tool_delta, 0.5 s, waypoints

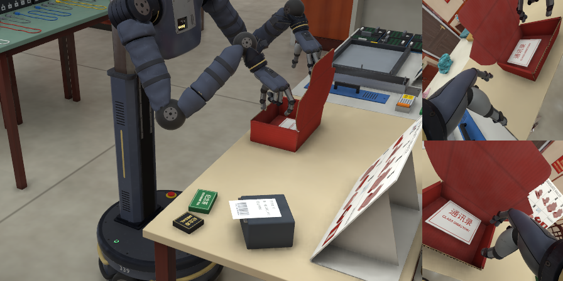R 212 703 1583, 2 100 -1, 87 -2 -49, 67, tips 15 6 125, 24 88 126, 6 88 126, -10 40 66, -22 39 60. L 342 682 1871, 0 100 0, -49 0 87, 96, tips 15 12 123, 24 -106 124, 6 -106 125, -10 -40 66, -21 -39 60. Base. Camera 1624, 1 46 89, 100 -1 0

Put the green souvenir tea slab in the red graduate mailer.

R303498501501501492507t500496500i500503500m500504500r500500499l500500500 L500500500t500500500i500500500m500501500r500500500l500500499 B500500500
